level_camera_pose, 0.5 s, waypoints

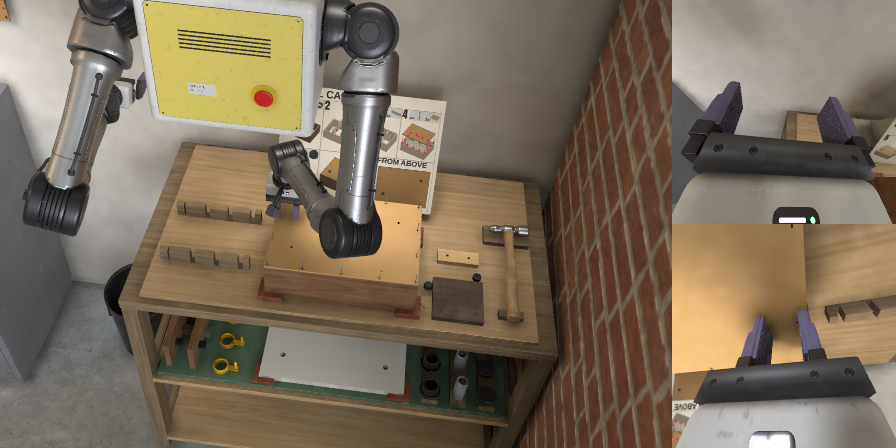R -52 1278 1248, 0 100 0, -99 0 11, 34. L -450 1025 1415, 7 22 97, 99 8 -9, 94. Base. Camera 1416, 4 73 69, 100 -5 0
R487819562500600500401500511034 L388756604507522597599508491094 B500500500

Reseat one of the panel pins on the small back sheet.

R487819562500600500401500511043 L387756604507522597599508491094
